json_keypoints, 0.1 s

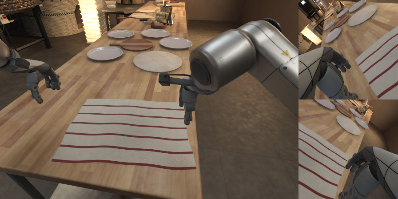R 579 -331 197, -1 0 -100, 100 4 -1, 61, tips 12 13 134, 25 89 135, 6 90 135, -11 90 131. L 602 137 188, -1 0 -100, -100 -4 1, 65, tips 12 -11 134, 25 -92 135, 6 -91 135, -11 -91 131. Camera 215 -277 512, 78 12 -61, 16 -99 2
{"right": {"points": [580.6, -330.5, 317.2, 539.0, -332.5, 197.6, 619.5, -329.1, 196.7], "thumb": [12.4, 12.6, 133.7], "index": [24.7, 89.1, 135.4], "middle": [6.4, 89.5, 135.4], "ring": [-11.3, 89.8, 131.3]}, "left": {"points": [602.9, 136.8, 307.6, 559.8, 135.1, 187.8, 644.6, 138.6, 187.3], "thumb": [12.0, -10.7, 134.1], "index": [24.7, -92.1, 135.3], "middle": [6.3, -91.5, 135.3], "ring": [-11.2, -91.3, 131.3]}}

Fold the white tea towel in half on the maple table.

{"right": {"points": [613.6, -336.0, 282.8, 577.4, -337.7, 162.9, 649.5, -333.9, 162.8], "thumb": [12.4, 14.6, 133.7], "index": [24.7, 88.1, 135.4], "middle": [6.4, 88.5, 135.4], "ring": [-11.3, 89.3, 131.3]}, "left": {"points": [614.0, 125.9, 271.6, 577.3, 123.9, 151.7, 650.0, 127.6, 151.5], "thumb": [13.0, -25.7, 133.0], "index": [24.7, -85.1, 135.3], "middle": [6.3, -88.5, 135.3], "ring": [-11.3, -89.1, 131.3]}}
